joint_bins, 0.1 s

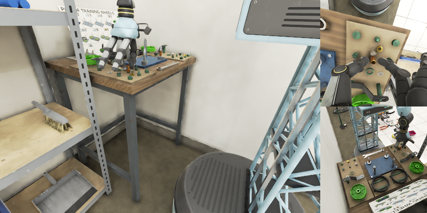R joints 9 38 18 124 -23 20 -69, 578 71 845, 0 5 -100, -10 99 5, 24, tips 0 -26 175, 30 124 157, 0 22 177, -30 124 158. Torso joints 530. Base. Camera 146 586 1012, 40 -78 -49, -88 -48 3

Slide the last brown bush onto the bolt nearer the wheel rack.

128 128 128 128 128 128 128 30 128 129 129 128 128 128 128 128 128 128 128 128 128 128 128 128
